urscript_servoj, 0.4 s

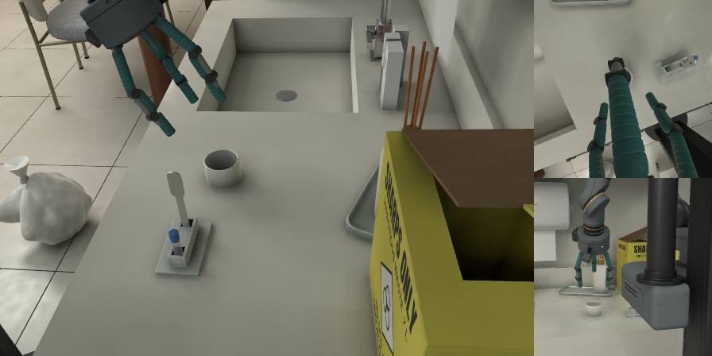R joints -10 -53 20 145 -87 32 110, 457 206 141, 48 -8 -88, 28 -93 23, 91. Torso joints 844. Base. Camera 663 -427 540, -12 75 -65, 99 11 -6
servoj([-0.1729, -0.9309, 0.3428, 2.5308, -1.5219, 0.5651, 1.9251])
rq_move(73)
set_torso([0.844])
set_base([0.000, 0.000, 0.0000])

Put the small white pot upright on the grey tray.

servoj([0.0549, -1.1847, 0.5608, 2.3991, -1.6612, 0.5594, 2.1144])
set_torso([0.846])
